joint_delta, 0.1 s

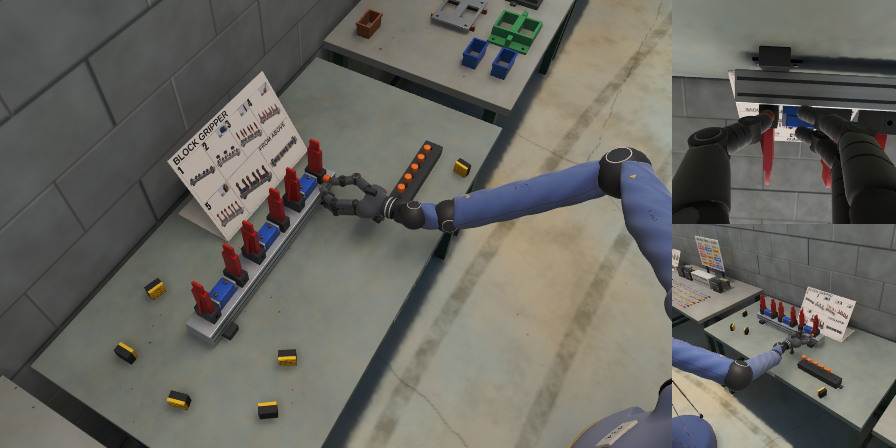R joints 68 50 -103 90 24 -25 -10, 1034 -281 97, 95 24 -20, -25 97 1, 32, tips 0 -28 176, 15 27 178, -15 26 178. Torso joints 730. Base. Camera 299 433 1379, 41 -41 -82, -70 -71 0

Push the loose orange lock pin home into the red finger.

R497511500514504503493501t500499501i500500500m500500500 B500500500
